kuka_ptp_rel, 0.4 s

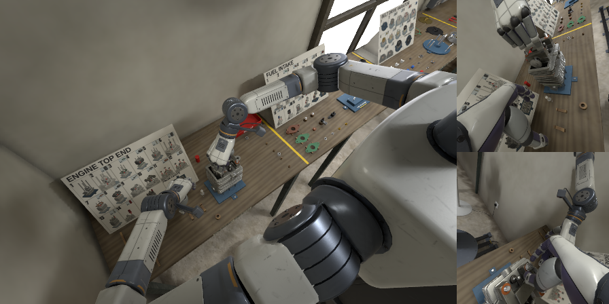R joints 68 8 -95 81 98 -54 -52, 418 131 231, 0 -1 -100, -45 89 -1, 12, tips 15 28 124, 15 67 125, 6 43 74, -10 40 66, -21 39 60. L joints 20 72 -55 109 72 -29 -19, 417 296 170, 0 1 -100, -67 74 0, 81, tips 15 2 124, 24 -95 125, 6 -95 125, -10 -40 66, -21 -39 59. Torso joints 938. Base. Camera 88 344 950, 44 -31 -84, -58 -82 0

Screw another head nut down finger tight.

R: PTP_REL {A1 0.40, A2 -13.85, A3 1.12, A4 -21.44, A5 6.44, A6 -27.36, A7 -41.94}
R: GRIP(12.2)
L: PTP_REL {A1 -0.01, A2 0.08, A3 0.03, A4 0.14, A5 -0.11, A6 -0.01, A7 0.16}
